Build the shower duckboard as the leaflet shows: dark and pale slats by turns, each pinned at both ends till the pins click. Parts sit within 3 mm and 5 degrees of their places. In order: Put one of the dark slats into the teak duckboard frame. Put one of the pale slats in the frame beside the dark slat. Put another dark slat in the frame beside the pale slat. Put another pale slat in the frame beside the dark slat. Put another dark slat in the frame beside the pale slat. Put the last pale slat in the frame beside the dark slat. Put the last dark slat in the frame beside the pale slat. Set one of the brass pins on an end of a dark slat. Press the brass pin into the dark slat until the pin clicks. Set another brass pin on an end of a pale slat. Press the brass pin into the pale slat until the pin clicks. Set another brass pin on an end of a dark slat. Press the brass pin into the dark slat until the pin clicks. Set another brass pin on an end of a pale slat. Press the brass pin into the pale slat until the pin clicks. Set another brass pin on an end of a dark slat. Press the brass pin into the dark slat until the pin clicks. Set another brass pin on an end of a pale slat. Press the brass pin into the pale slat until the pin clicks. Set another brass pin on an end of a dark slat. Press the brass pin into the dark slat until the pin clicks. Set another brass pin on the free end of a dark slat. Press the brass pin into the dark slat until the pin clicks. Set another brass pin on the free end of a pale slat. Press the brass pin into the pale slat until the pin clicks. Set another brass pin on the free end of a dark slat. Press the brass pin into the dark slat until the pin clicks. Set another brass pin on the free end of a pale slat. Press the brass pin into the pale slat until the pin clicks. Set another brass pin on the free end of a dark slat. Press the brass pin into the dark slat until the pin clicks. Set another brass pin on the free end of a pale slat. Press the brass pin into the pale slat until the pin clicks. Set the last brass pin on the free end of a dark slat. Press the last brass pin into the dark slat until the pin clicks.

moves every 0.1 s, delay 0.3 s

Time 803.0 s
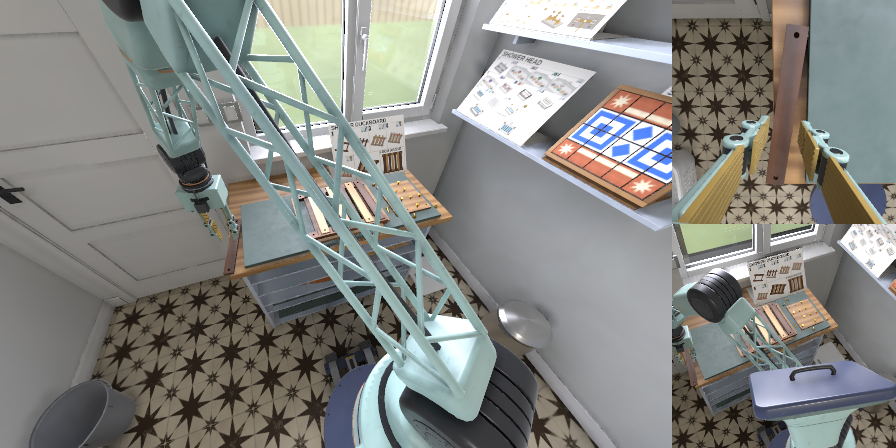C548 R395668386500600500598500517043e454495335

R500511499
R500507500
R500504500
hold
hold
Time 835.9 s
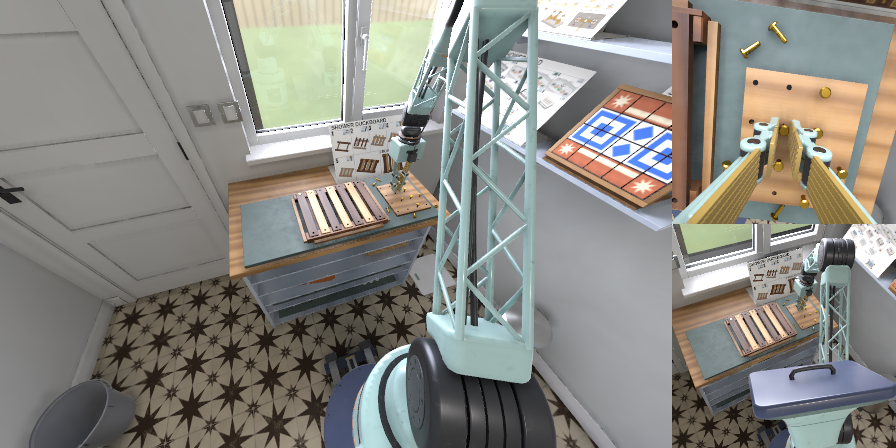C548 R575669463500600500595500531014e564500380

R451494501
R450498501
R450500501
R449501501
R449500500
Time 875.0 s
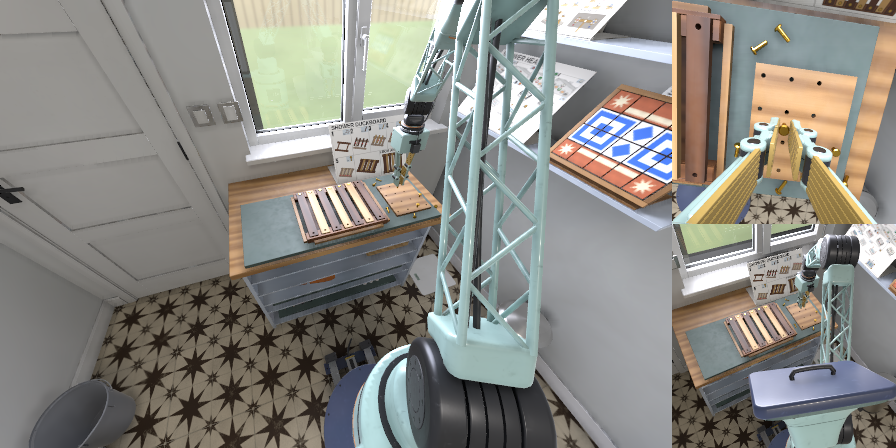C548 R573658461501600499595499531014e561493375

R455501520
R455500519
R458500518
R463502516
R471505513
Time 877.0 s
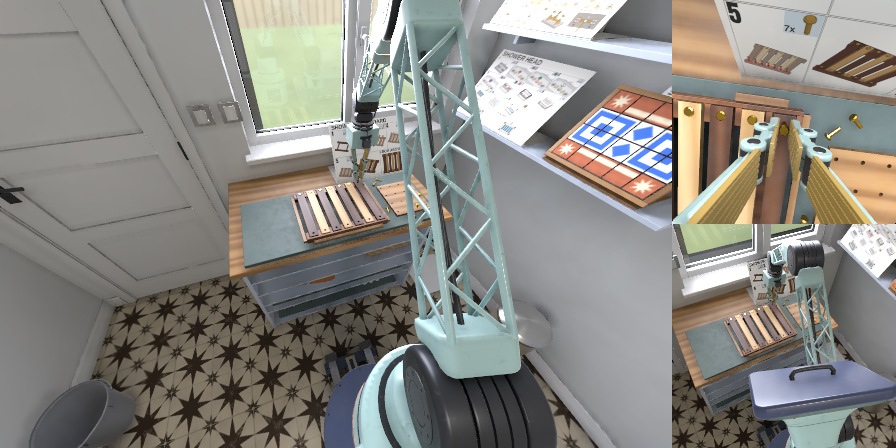C548 R529664478500600500595500531014e537506386

hold
hold
R500501500
hold
R500501500500500500510
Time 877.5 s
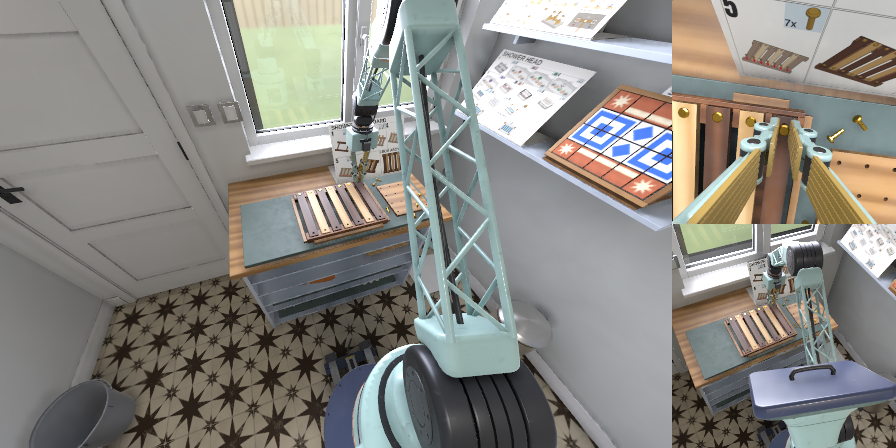C548 R529667478500600500595500531014e536508387

hold
hold
hold
hold
hold
R501496501
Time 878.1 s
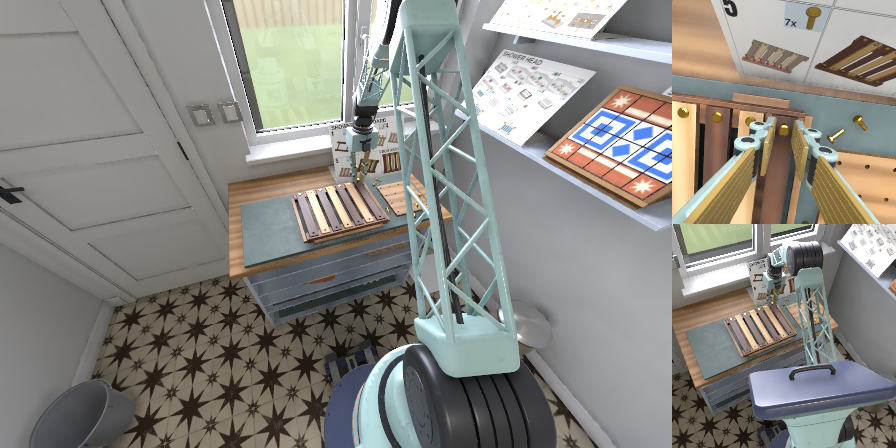C548 R529667478500600500595500531024e536508387

R503490502
R507489503
R511494504
R511501503
R505505502
R500508501
R500509500
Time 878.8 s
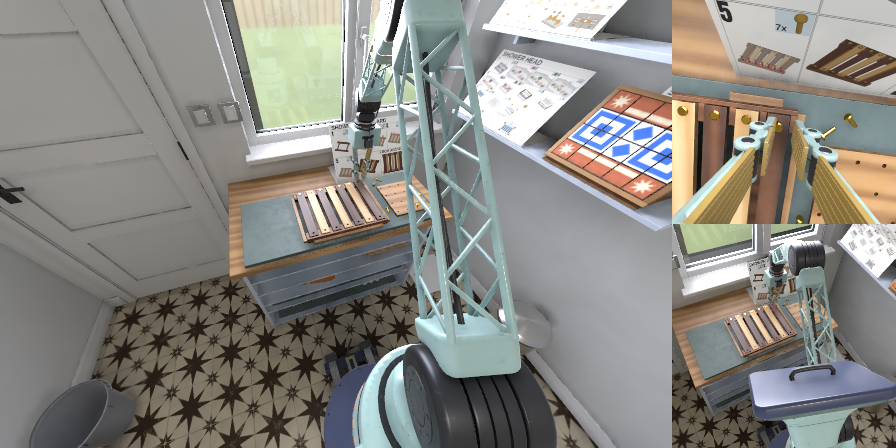C548 R532663480500600500595500531024e538506386

R500511499
R500511499
R500512499
R501515500
R500514500
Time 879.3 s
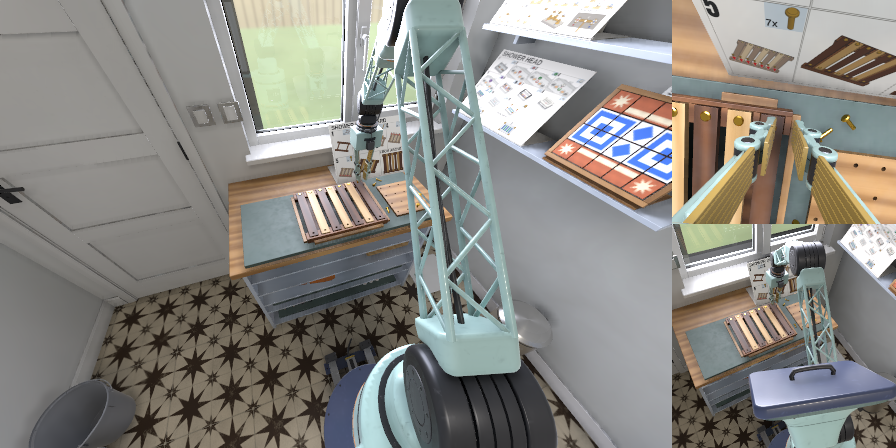C548 R534666480500600500595500531024e539509388

R500510499
hold
hold
hold
R504494498
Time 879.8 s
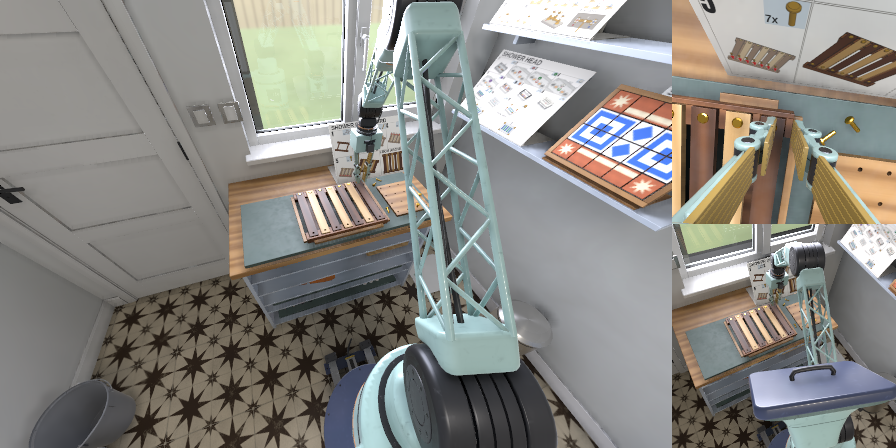C548 R533669480499600500595501531024e539510389

R510481494
R523477484
R536484476
R544493472
R544497470
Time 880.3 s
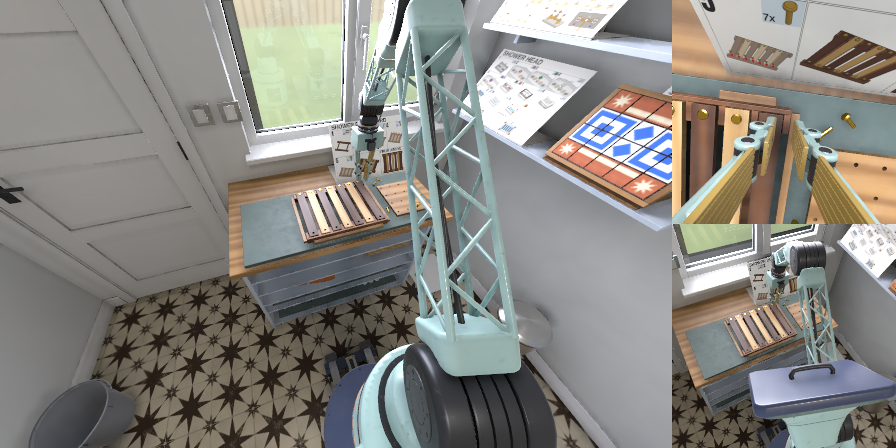C548 R535665479500600500595500531024e540507387

R544499470
R545500471
R546500470
R545500470
R544500471
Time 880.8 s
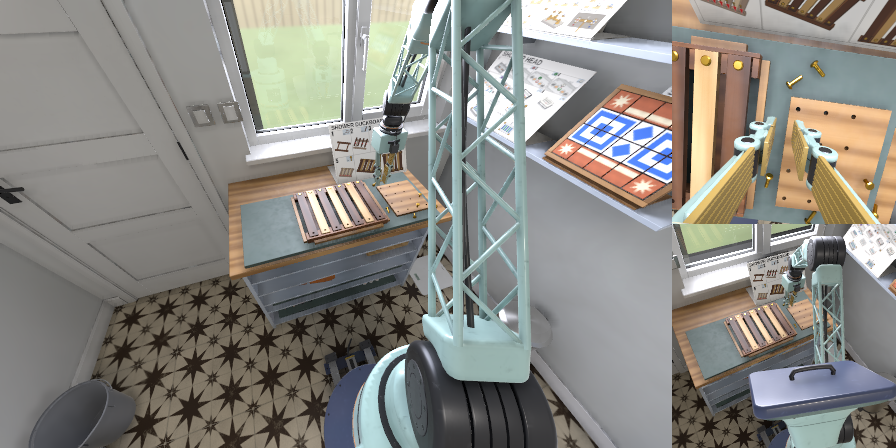C548 R555661465499600501595500531024e554495377

R544500471
R543500472
R539502474
R529507481
R519511488
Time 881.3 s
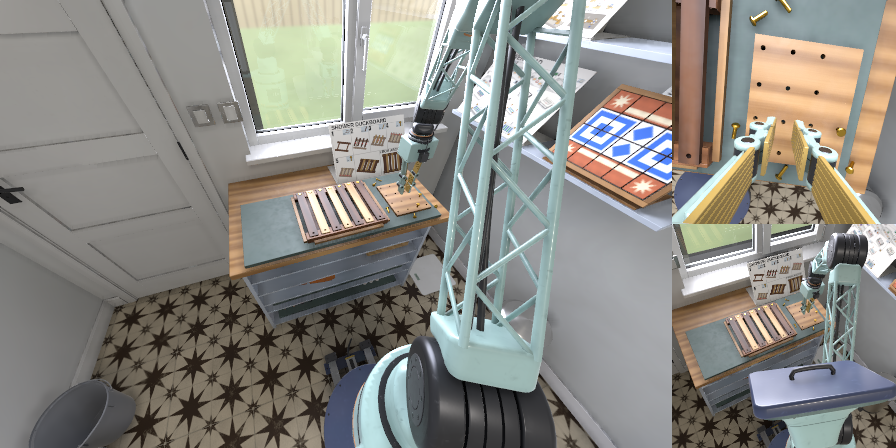C548 R583661447499600501595500531024e569488369

R509509494
hold
hold
hold
R500507500
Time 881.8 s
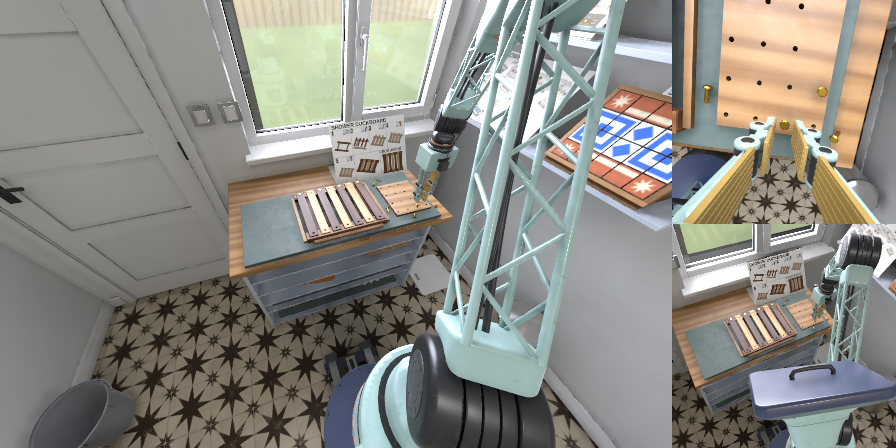C548 R597665438499600501595501531024e578488366

R500514500
R500516501
R499512500
R500508500
R500506500
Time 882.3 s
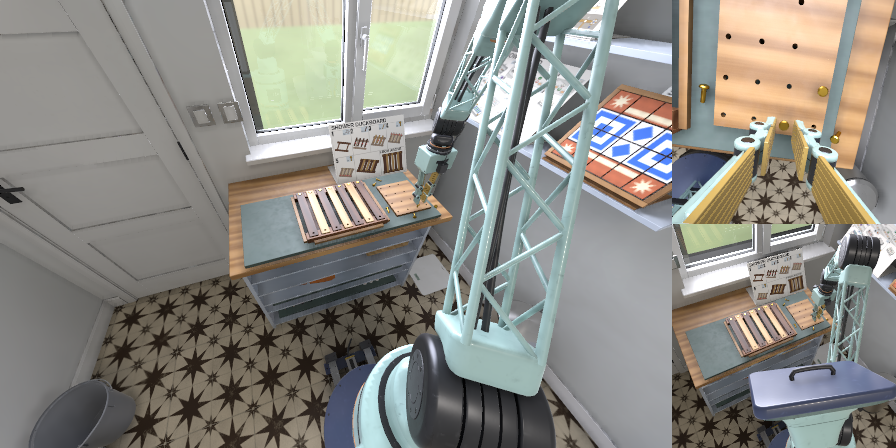C548 R597668438500600500595500531024e578489368

R500504500
hold
hold
R500500500500500500475
hold
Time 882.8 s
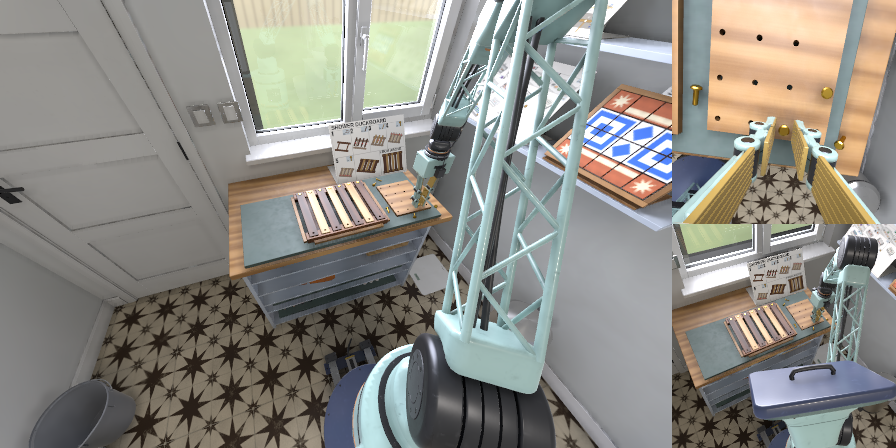C548 R597672438500600500595500531024e578492371

R500500500
hold
hold
hold
R500492500
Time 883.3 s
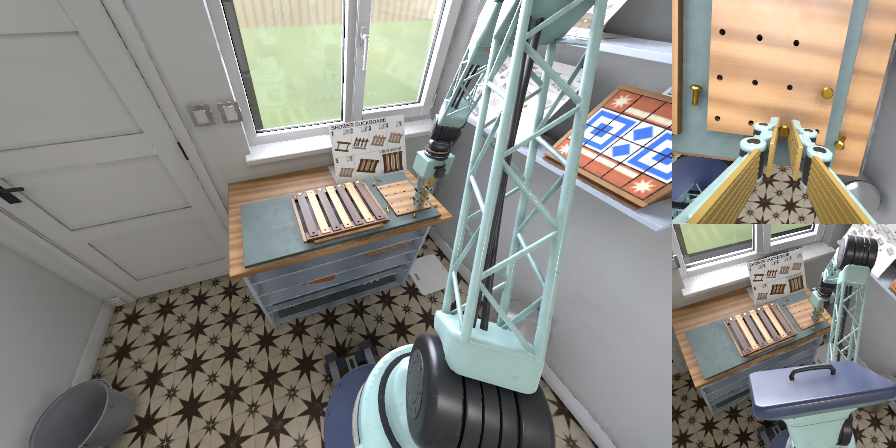C548 R597672438500600500595500531014e578492371

R499484499
R494474497
R486469495
R470475489
R456487485
R450497483
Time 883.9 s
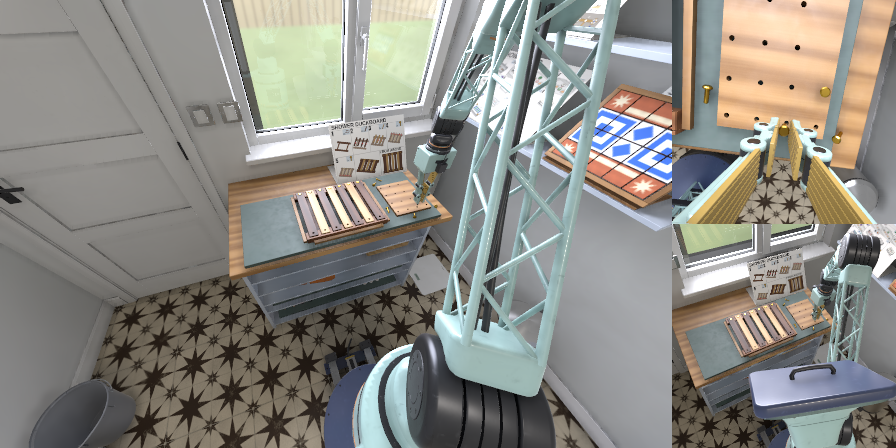C548 R595664437500600501595500531014e577488367

R449499482
R449500482
R449500481
R450501481
R449500482
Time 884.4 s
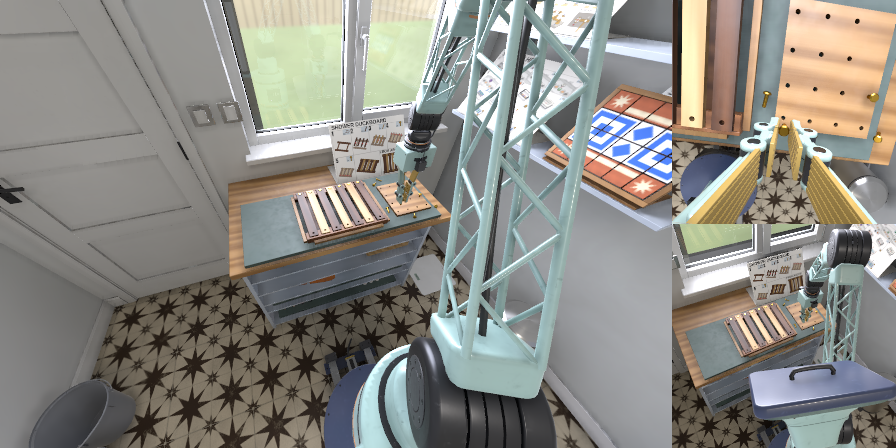C548 R570658429502600501595498531014e562478360

R449500482
R449501481
R449501481
R449500482
R449500482
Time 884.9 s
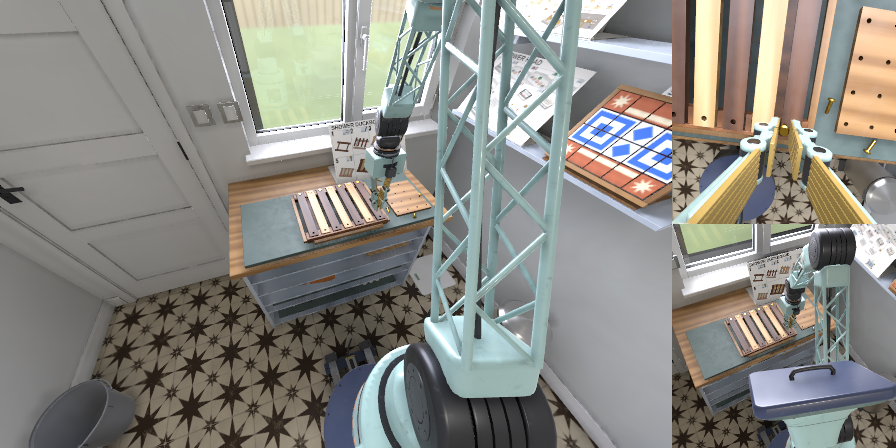C548 R545658420502600501595498531014e545474356

R449500481
R449500482
R449501482
R449501482
R450501482
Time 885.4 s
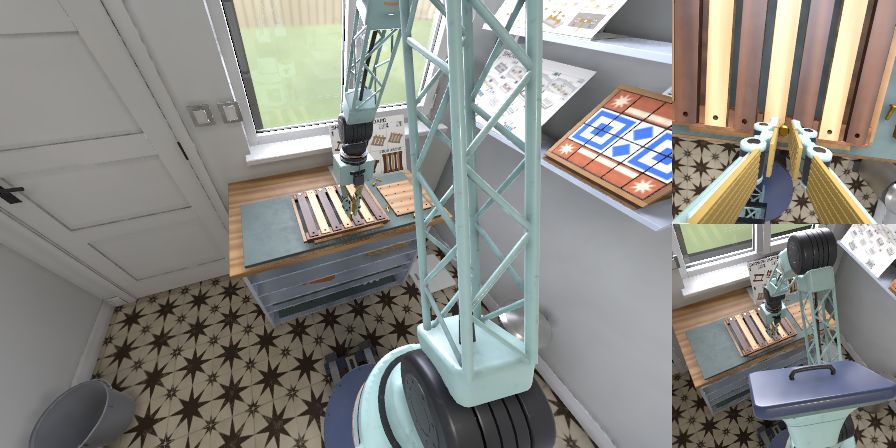C548 R517658409502600501595498531014e527472351

R452501482
R455502484
R464505487
R475508491
R487507496
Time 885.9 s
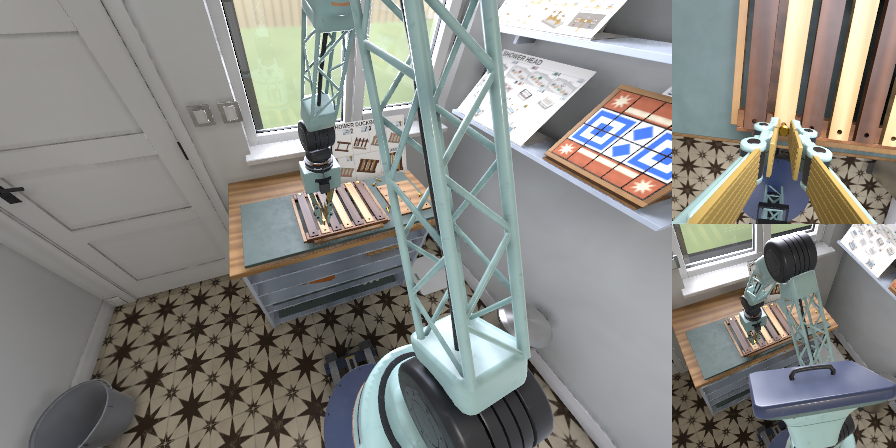C548 R487658399502600501595498531014e510471345

hold
hold
hold
R501503498
R502506496499500501500
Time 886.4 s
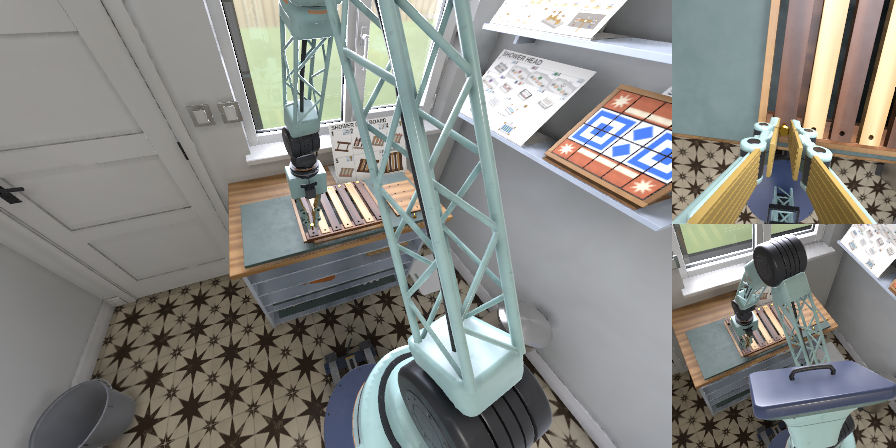C548 R477661395500600500595500531014e502473344

R502508497
R501507499
R500506500
R500506500
R500507500
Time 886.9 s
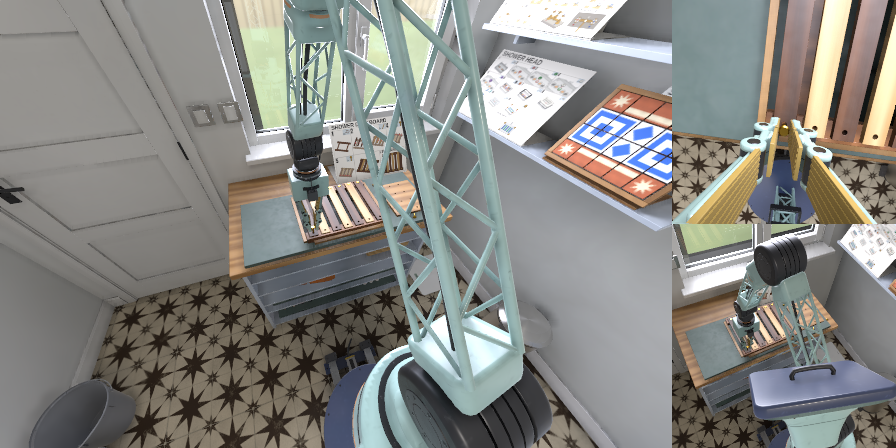C548 R478663394499600499595501531014e503474346

R500507500
hold
R500501500
hold
hold
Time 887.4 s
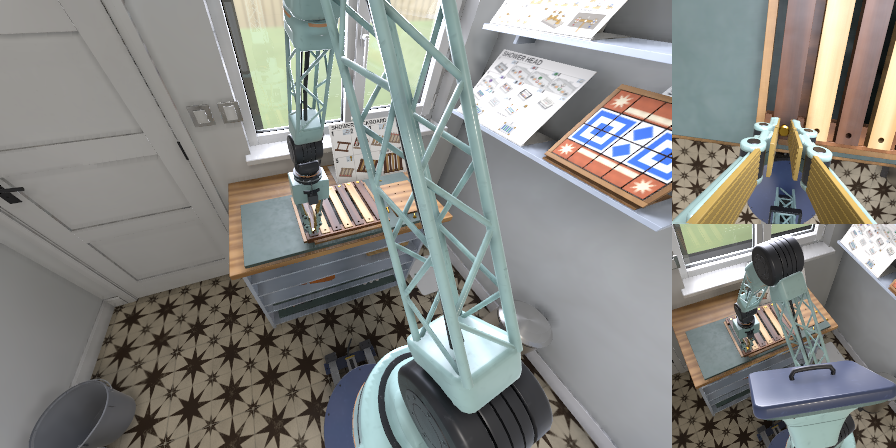C548 R478667394499600499595501531014e502476348

R500500500500500500510
hold
hold
hold
R499497500
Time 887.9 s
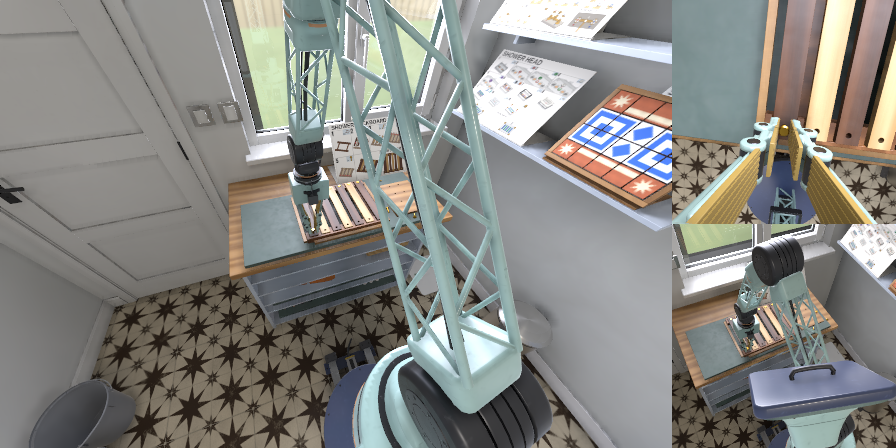C548 R478667394499600499595501531020e502476348

R496490499
R493489497
R489494496
R489502497
R494506498
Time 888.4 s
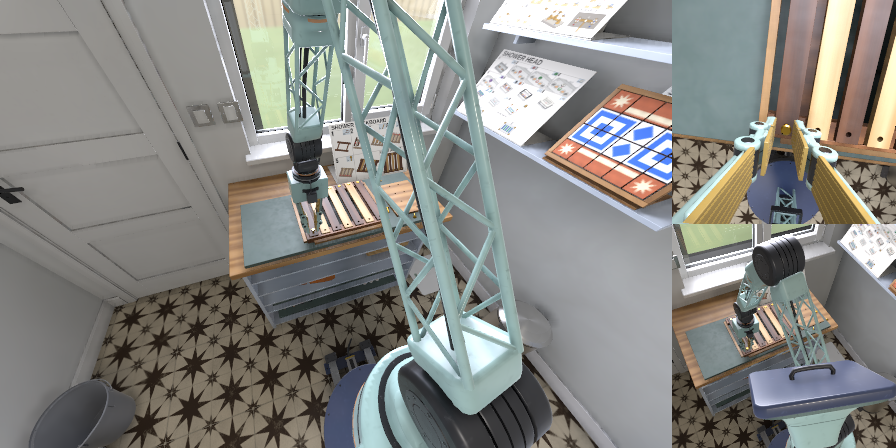C548 R477664394499600499595501531024e502475347

R499508499
R501509500
R501510500
R500510500
R500511499
